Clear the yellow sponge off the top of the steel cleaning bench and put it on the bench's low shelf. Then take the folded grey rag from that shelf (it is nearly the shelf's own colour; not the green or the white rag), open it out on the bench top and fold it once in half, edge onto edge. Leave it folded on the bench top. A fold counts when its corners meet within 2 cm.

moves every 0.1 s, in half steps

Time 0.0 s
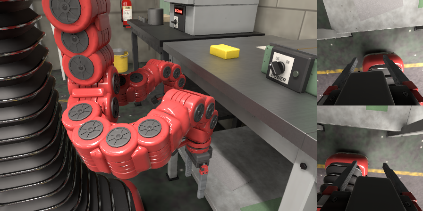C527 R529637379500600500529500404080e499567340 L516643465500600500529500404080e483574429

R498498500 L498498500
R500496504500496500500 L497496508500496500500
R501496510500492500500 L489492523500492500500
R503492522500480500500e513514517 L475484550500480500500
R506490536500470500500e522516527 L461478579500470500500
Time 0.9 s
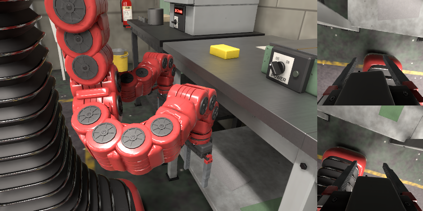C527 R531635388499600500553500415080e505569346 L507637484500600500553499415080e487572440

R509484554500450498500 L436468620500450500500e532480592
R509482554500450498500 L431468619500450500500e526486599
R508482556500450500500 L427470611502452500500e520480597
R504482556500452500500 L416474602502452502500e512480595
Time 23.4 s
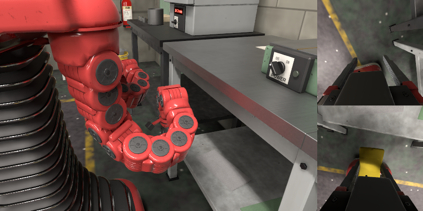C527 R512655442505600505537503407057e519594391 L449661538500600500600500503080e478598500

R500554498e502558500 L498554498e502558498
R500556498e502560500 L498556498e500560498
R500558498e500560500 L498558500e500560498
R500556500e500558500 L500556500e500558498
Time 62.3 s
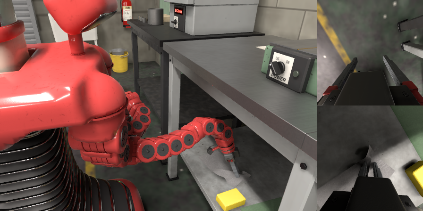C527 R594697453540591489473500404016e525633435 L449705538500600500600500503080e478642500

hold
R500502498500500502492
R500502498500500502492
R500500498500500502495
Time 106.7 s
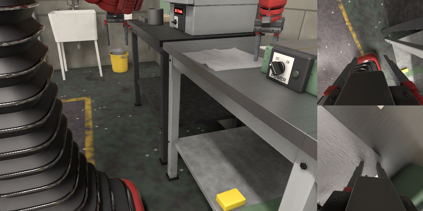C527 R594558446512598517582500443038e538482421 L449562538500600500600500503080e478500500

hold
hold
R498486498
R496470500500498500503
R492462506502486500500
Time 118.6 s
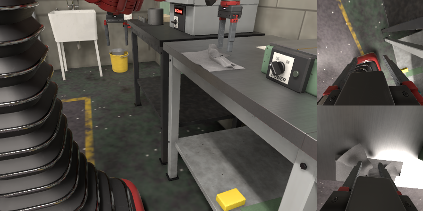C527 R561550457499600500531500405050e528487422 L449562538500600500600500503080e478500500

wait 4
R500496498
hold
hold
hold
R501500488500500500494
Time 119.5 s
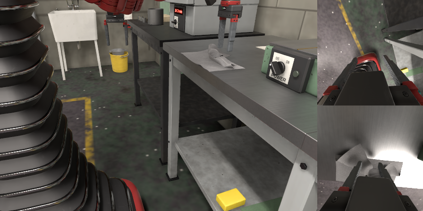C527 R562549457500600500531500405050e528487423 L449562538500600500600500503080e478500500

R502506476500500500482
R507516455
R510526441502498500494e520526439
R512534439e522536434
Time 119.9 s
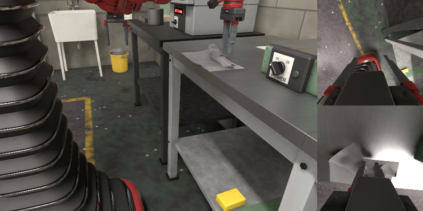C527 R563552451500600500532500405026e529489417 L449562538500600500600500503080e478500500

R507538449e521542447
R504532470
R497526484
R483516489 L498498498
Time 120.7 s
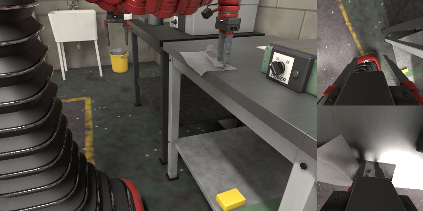C527 R556558444501600500530500405026e530496404 L449562538500600500600500503080e478500500

R416502473500504502500
R414502473
R418502475
R432502476
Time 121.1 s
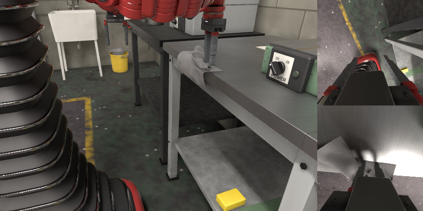C527 R543558440501600500529499404026e528496395 L449562538500600500600500503080e478500500

R449502483
R469502490
hold
hold
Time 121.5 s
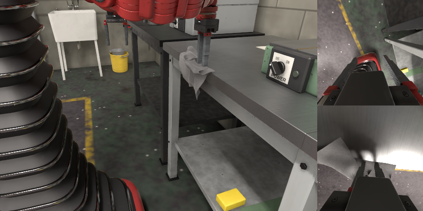C527 R539558439500600500529500404026e526496392 L449562538500600500600500503080e478500500

hold
hold
hold
hold
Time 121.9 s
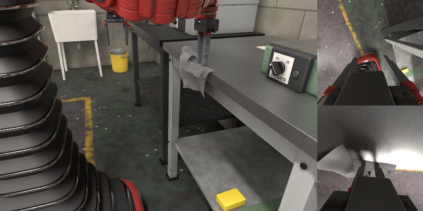C527 R538558438500600500529500404026e526496392 L449562538500600500600500503080e478500500

hold
hold
hold
hold
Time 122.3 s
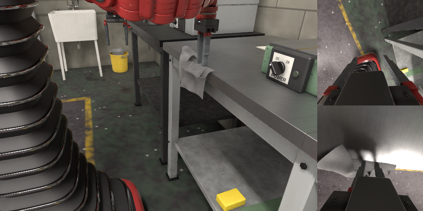C527 R538558438500600500529500404026e526497392 L449562538500600500600500503080e478500500

hold
hold
hold
hold
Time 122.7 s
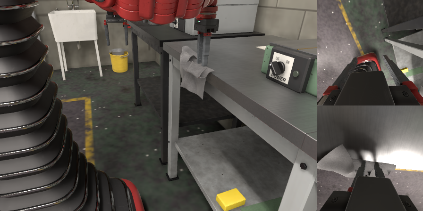C527 R538558438500600500529500404026e526497392 L449562538500600500600500503080e478500500

hold
hold
hold
hold
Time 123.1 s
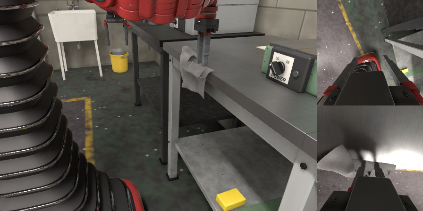C527 R538558438500600500529500404026e526497392 L449562538500600500600500503080e478500500

hold
hold
hold
hold
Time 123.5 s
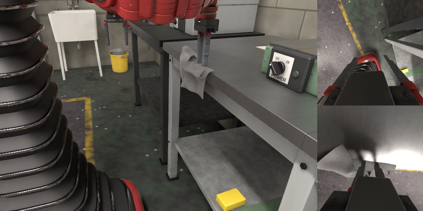C527 R538558438500600500529500404026e526497392 L449562538500600500600500503080e478500500

hold
hold
R508502501
R522502507
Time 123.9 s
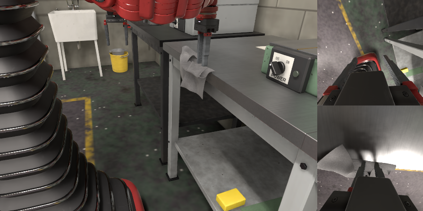C527 R538558439500600500529500404026e527497392 L449562538500600500600500503080e478500500

R545502513
R565502520
R580502525
R586502527
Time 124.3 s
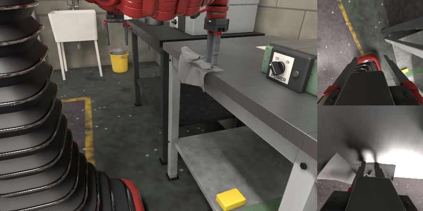C527 R549558442499600500529500404026e528496397 L449562538500600500600500503080e478500500

R588502526
R584498525
R567482520
R545462511
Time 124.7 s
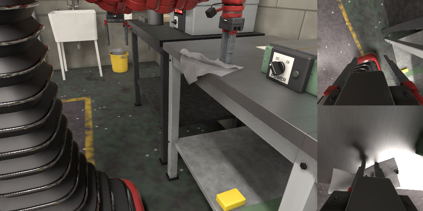C527 R560558445499600500529500404026e530494407 L449562538500600500600500503080e478500500

R524450506502492496500
R510452503502484496496
R500468500504472498500
R496482500504464498494
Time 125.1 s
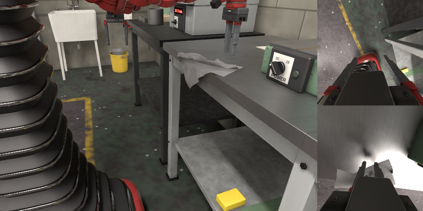C527 R563550446500600501538501407020e531490409 L449562538500600500600500503080e478500500

R496492500504458498500
R496496500504454498500
R496498502504452498500
R496498502504452498496
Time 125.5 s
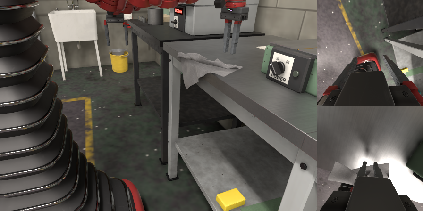C527 R563550447501600503557502418020e532490407 L449562538500600500600500503080e478500500

R496498502504452498500
R496498500506452498500
R496498500506450498500
R496498500506450498495
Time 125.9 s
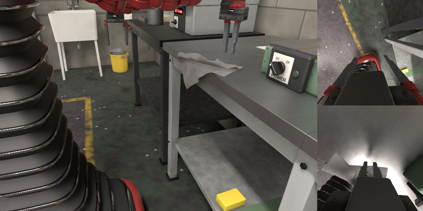C527 R562550447501600506579503438012e532491405 L449562538500600500600500503080e478500500

R496496500504450498500
R494496502504450498500
R494498502504450498500
R494498502506450498497
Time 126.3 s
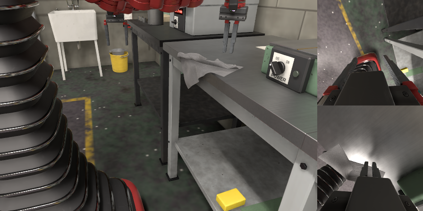C527 R562550448501600508592503462007e533492404 L449562538500600500600500503080e478500500

R494498500506450498500
R496498500506450498500
R496498500504450498500
R496498500504452498500
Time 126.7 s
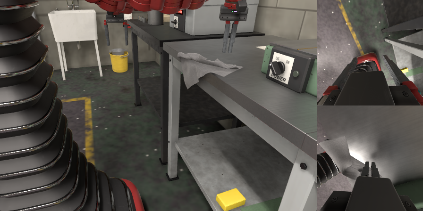C527 R561550448499599511599502489007e533493403 L449562538500600500600500503080e478500500

R494498500504452498500
R494498500504454498493
R494498500504454498500
R494498502504458498500
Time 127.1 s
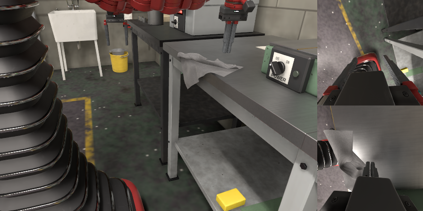C527 R561550449498599512599501514000e534493402 L449562538500600500600500503080e478500500

R496498500504464500500
R496498500504474500500
hold
hold
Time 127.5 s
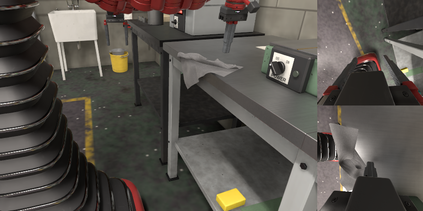C527 R560550449496599513596500528000e534493402 L449562538500600500600500503080e478500500

R498498498500498500500
hold
hold
hold
R496498496500494500500
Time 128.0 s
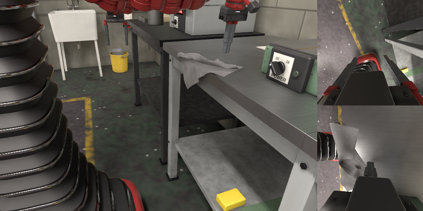C527 R560550449496599513596500529000e534493402 L449562538500600500600500503080e478500500

R492500493500486500500
R483504489500474500500
R477508487500462500500
R471510486500454500500
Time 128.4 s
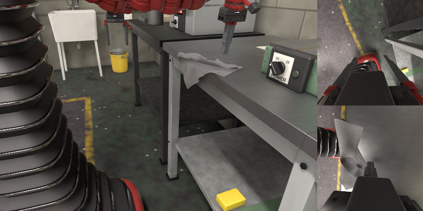C527 R558551448494599513592500539000e534493401 L449562538500600500600500503080e478500500

R471510484500450500500
R471510482502450500500
R473512484502454500500
R477520485500464500500
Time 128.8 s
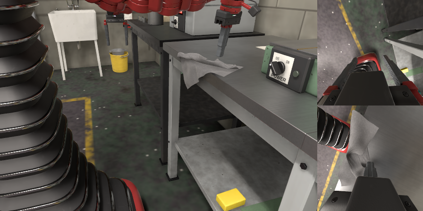C527 R554553445491599511578500562000e533494398 L449562538500600500600500503080e478500500

R483526491500476500500
R490528495
R496524496
hold
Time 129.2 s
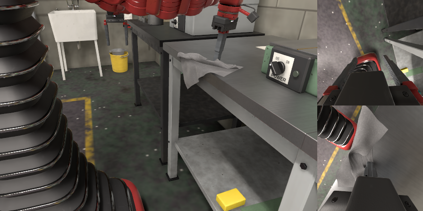C527 R552557445490599510571500570000e532497398 L449562538500600500600500503080e478500500

hold
hold
hold
hold
R500502496492500506500
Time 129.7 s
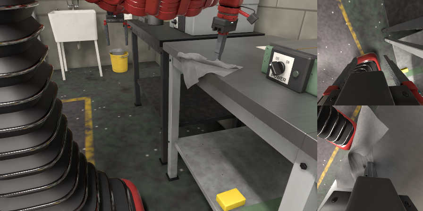C527 R552558445490599510571500570000e532497398 L449562538500600500600500503080e478500500

R498502496487500513510e495474552 Le502498500
R496500494
R492500493492500506522
R489500491
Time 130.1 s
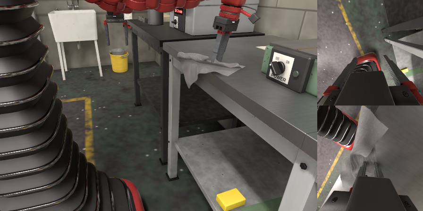C527 R552557444485599504571508570022e532494403 L449562538500600500600500503080e478499500

R487502487502500498512
R485502483
R483502483502500498512
R483502483502500498500e502514468
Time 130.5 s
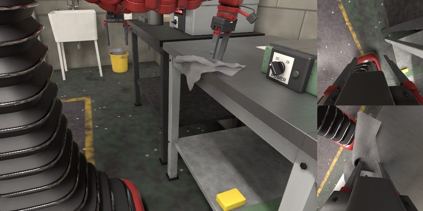C527 R550557442487599506571506570045e531494399 L449562538500600500600500503080e478499500

R483502485502500500512e502516472 Le504492500
R483500483502500500500 Le502502498
R483502485502500500512
R483500483
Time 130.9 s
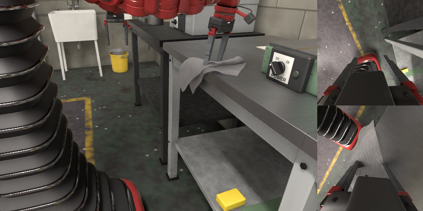C527 R548557440488599507571504571069e531495394 L449562538500600500600500503080e478499500

R483502485500500500511
R483500483
R485500485
R489500487500502502500
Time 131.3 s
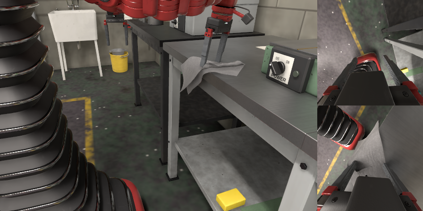C527 R545557438488599507571503571080e531496391 L449562538500600500600500503080e478500500

hold
hold
hold
hold
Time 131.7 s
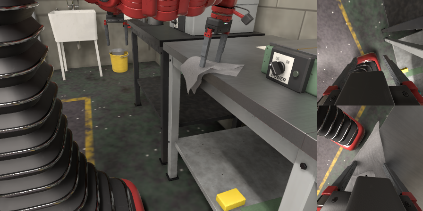C527 R545557438488599508571503570080e531496389 L449562538500600500600500503080e478500500

hold
hold
hold
hold
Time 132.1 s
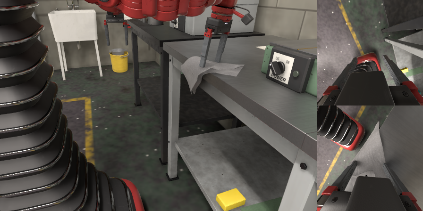C527 R545557438488599508571503570080e531496389 L449562538500600500600500503080e478500500

hold
hold
hold
hold
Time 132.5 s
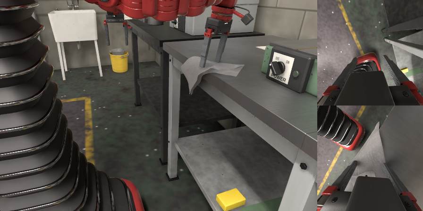C527 R545557438488599508571503570080e531496389 L449562538500600500600500503080e478500500

hold
hold
hold
hold
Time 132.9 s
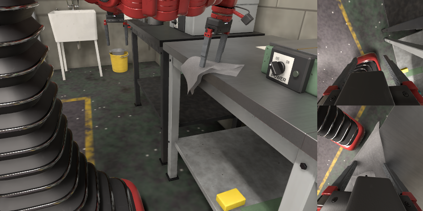C527 R545557438488599508571503570080e531496389 L449562538500600500600500503080e478500500

hold
hold
hold
hold
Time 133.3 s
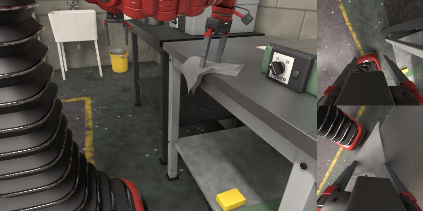C527 R545557438488599508571503570080e531496389 L449562538500600500600500503080e478500500

hold
hold
hold
hold
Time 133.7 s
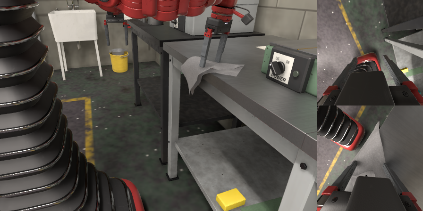C527 R545557438488599508571503570080e531496389 L449562538500600500600500503080e478500500

hold
hold
hold
hold
